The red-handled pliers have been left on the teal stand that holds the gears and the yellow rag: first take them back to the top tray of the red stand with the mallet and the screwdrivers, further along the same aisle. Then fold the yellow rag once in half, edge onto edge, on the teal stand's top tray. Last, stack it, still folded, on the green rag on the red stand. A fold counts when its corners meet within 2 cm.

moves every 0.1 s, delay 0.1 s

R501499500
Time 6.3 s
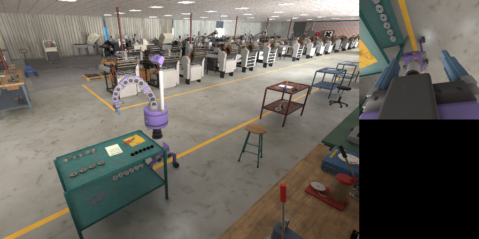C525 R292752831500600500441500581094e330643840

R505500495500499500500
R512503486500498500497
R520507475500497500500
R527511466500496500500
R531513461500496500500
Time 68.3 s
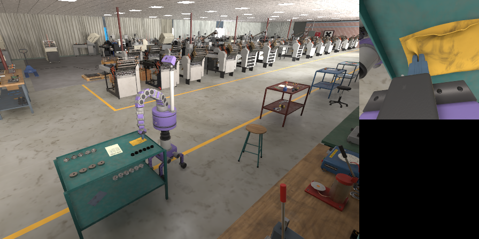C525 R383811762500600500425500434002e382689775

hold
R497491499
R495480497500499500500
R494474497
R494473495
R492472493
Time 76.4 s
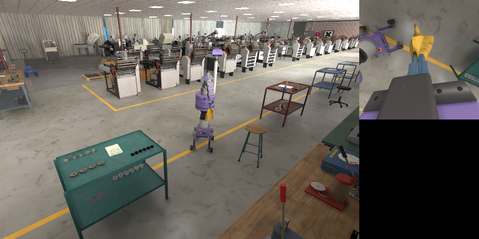C525 R612757887501600500478500402002e604659935

B469526514
B464530516
B459534519
B454538521
B450541523
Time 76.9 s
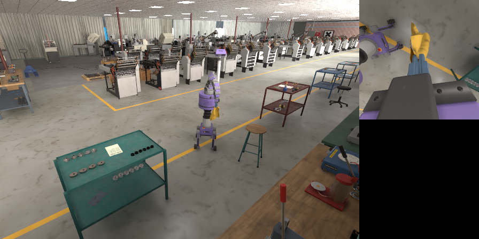C525 R638757901501600500484500401002e628659949

B448542524
B446544524
B445545525
B445545525
B446544525
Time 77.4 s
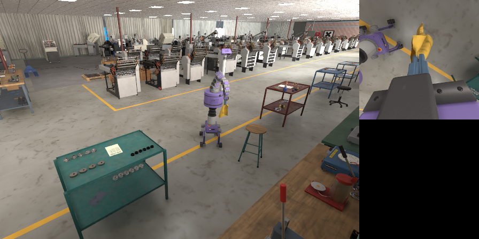C525 R678757927501600500492500400002e663659974

B448543524
B450541523
B454538521
B458534519
B463530517
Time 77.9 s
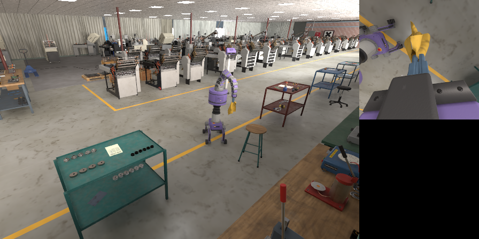C525 R715757956500600500501500400002e696659999

B469526514
B475521511
B481516509
B488510506
B495505503
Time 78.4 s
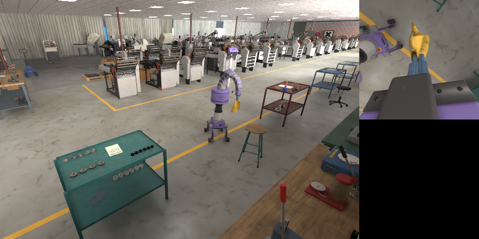C525 R735757974500600500506500400002e712659999

B497504502
B495509504
B490517507
B484526510
B479533513
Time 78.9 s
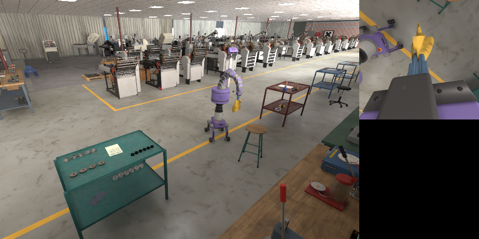C525 R740757979501600500508500400002e719659999

B476538516
B472543519
B468547521
B465551523
B463554524
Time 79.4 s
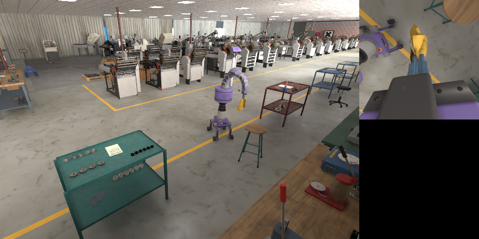C525 R770757998501600500514500401002e746659999

B462557525
B461558526
B460559527
B460558526
B462556525
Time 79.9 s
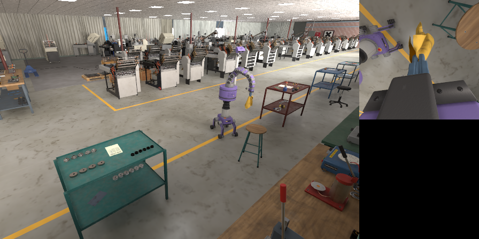C525 R809757999501600500524500403002e781659999

B464554524
B467551522
B469546520
B473541518
B477535516
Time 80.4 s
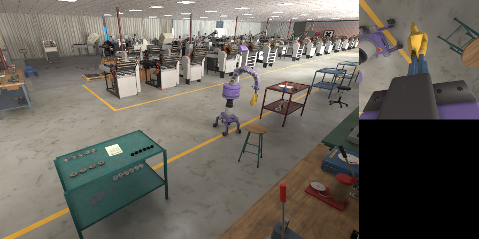C525 R843757999500600500532500405002e810659999

B481529513
B485522510
B491515506
B496507503
B498504502
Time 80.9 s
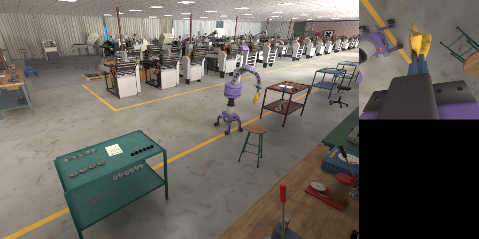C525 R859757999500600500536500407002e824659999

B498508504
B496518506
B493527510
B491536513
B489543516
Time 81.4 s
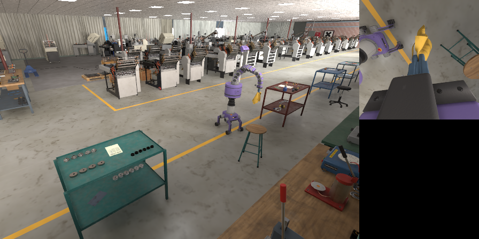C525 R865757999501600501538500407002e832659999

B487549518
B486553521
B484558523
B483562524
B482565525
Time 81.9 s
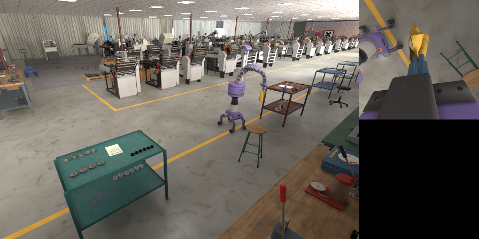C525 R897757999501600500544500410002e861659999

B481568527
B481569527
B481569526
B481567526
B482564525
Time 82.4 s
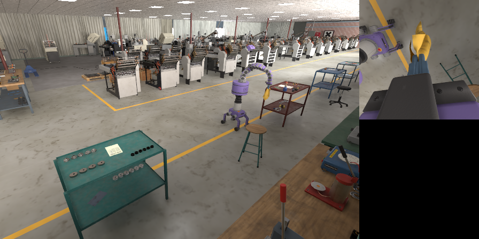C525 R935757999500600500553500415002e896659999

B484560524
B485556522
B486551520
B488545517
B490538514
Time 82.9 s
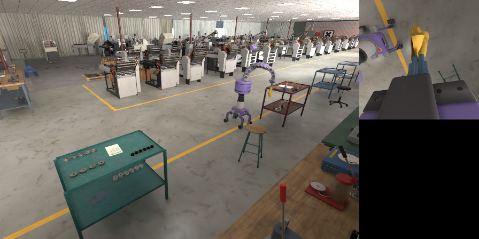C525 R966757999500600500560500420002e923659999

B492530511
B494522509
B497513505
B499506502
B500505502
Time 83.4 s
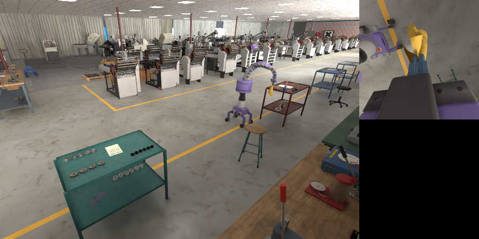C525 R978757999500600500563500422002e934659999

B501512505
B502522508
B502532511
B502540514
B502547517
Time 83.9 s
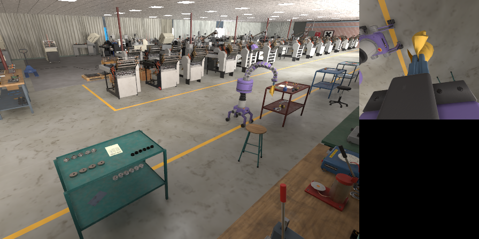C525 R986757999501600501565500424002e944659999

B502553519
B503557521
B503562524
B503566525
B503569526
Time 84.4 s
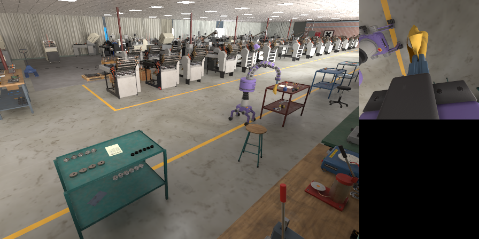C525 R999757999500600500570500429002e972659999

B503570526
B503571526
B503570526
B502568525
B502565524
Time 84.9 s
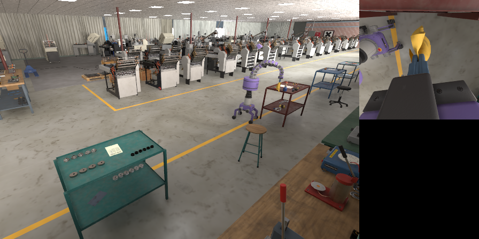C525 R999757999500600500577500436002e999659999

B503560523
B503555521
B502549518
B502542515
B502534513
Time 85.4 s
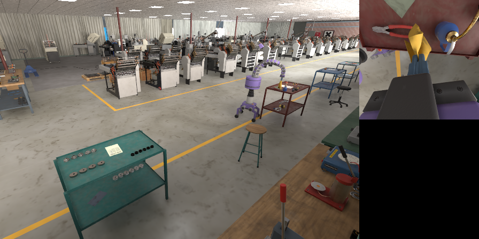C525 R999757999500600500582500443002e999659999

B501526510
B501517507
B501508503
hold
hold
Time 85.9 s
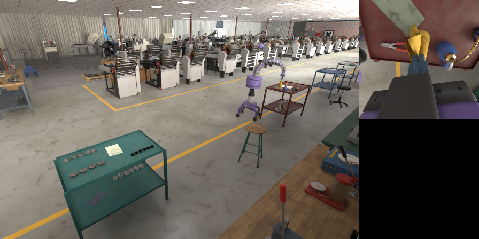C525 R999757999500600500584500445002e999659999

hold
hold
hold
hold
hold
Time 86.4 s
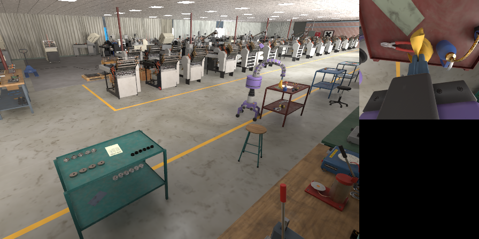C525 R999757999500600501584500445002e999659999

hold
hold
R498498499
hold
hold
